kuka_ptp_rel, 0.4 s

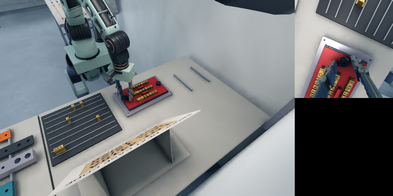R joints 11 19 20 117 -9 45 -115, 444 46 55, 1 0 -100, -78 -63 -1, 39. Torso joints 313. Base. Camera 920 -140 618, -54 36 -76, 54 84 1

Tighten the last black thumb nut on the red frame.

GRIP(1.3)
